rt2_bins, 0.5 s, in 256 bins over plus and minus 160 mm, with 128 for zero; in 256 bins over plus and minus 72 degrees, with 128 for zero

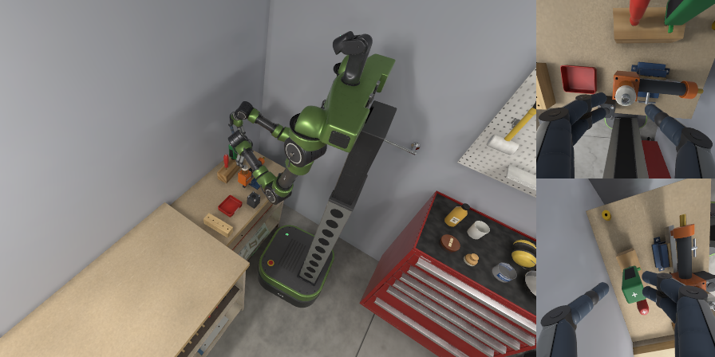R 624 -164 1013, 0 0 -100, -96 28 0, 45, tips 0 -32 145, 12 30 147, -12 30 146. L 472 -15 988, 0 0 -100, -12 -99 0, 52, tips 0 35 146, 12 -34 146, -12 -34 146. Base. Camera -116 1002 2218, 25 -60 -76, -88 -47 8

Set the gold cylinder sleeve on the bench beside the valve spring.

0 128 128 128 128 128 128 164 128 128 128 128 128 128 128 128 128 127 127 103 128 128 128 153 128 126 129 128 130 128 128 130 128 128 128 128
